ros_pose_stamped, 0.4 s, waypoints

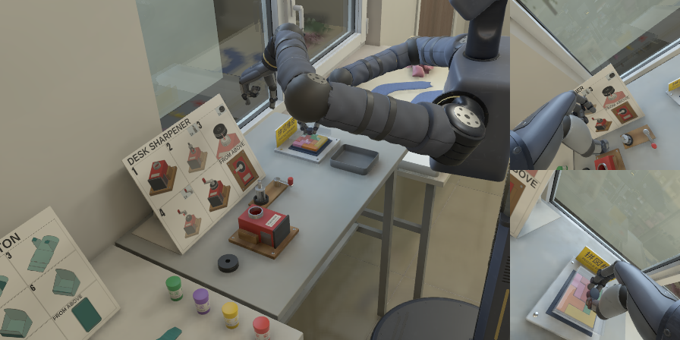R 558 -207 922, 0 0 -100, 99 -15 0, 14, tips 15 32 124, 25 59 125, 5 62 125, -10 43 56, -22 41 51. L 580 101 1174, 0 0 -100, -100 4 0, 39, tips 15 -10 125, 15 -83 126, 6 -44 74, -10 -40 66, -21 -40 59. Base. Camera -20 1270 1832, 40 -73 -55, -90 -43 -8
right_pose: {position: {x: 0.5576, y: -0.2075, z: 0.9224}, orientation: {x: 0.757, y: 0.653, z: 0.002, w: 0.000}}
right_gripper: {position: 0.0138}
right_thumb: {thumb_x: 0.0150, thumb_y: 0.0320, thumb_z: 0.1238}
right_index: {index_x: 0.0247, index_y: 0.0593, index_z: 0.1252}
right_middle: {middle_x: 0.0050, middle_y: 0.0623, middle_z: 0.1248}
right_ring: {ring_x: -0.0104, ring_y: 0.0431, ring_z: 0.0558}
right_little: {little_x: -0.0219, little_y: 0.0415, little_z: 0.0512}
left_pose: {position: {x: 0.5805, y: 0.1014, z: 1.1739}, orientation: {x: 0.692, y: -0.722, z: -0.001, w: 0.000}}
left_gripper: {position: 0.0386}
left_thumb: {thumb_x: 0.0153, thumb_y: -0.0098, thumb_z: 0.1246}
left_index: {index_x: 0.0152, index_y: -0.0828, index_z: 0.1256}
left_middle: {middle_x: 0.0062, middle_y: -0.0438, middle_z: 0.0740}
left_ring: {ring_x: -0.0102, ring_y: -0.0404, ring_z: 0.0658}
left_little: {little_x: -0.0212, little_y: -0.0395, little_z: 0.0593}
base: {forward: 0.0000, left: 0.0000, turn_left: 0.000}

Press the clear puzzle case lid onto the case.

right_pose: {position: {x: 0.5571, y: -0.2050, z: 0.9188}, orientation: {x: 0.757, y: 0.653, z: 0.002, w: 0.000}}
right_gripper: {position: 0.0003}
right_thumb: {thumb_x: 0.0180, thumb_y: 0.0586, thumb_z: 0.1129}
right_index: {index_x: 0.0218, index_y: 0.0464, index_z: 0.1203}
right_middle: {middle_x: 0.0052, middle_y: 0.0502, middle_z: 0.1193}
right_ring: {ring_x: -0.0102, ring_y: 0.0426, ring_z: 0.0559}
right_little: {little_x: -0.0211, little_y: 0.0406, little_z: 0.0519}
left_pose: {position: {x: 0.5804, y: 0.1015, z: 1.1739}, orientation: {x: 0.691, y: -0.723, z: -0.002, w: 0.000}}
left_gripper: {position: 0.0383}
left_thumb: {thumb_x: 0.0153, thumb_y: -0.0097, thumb_z: 0.1246}
left_index: {index_x: 0.0153, index_y: -0.0821, index_z: 0.1256}
left_middle: {middle_x: 0.0062, middle_y: -0.0436, middle_z: 0.0735}
left_ring: {ring_x: -0.0104, ring_y: -0.0408, ring_z: 0.0651}
left_little: {little_x: -0.0208, little_y: -0.0395, little_z: 0.0594}
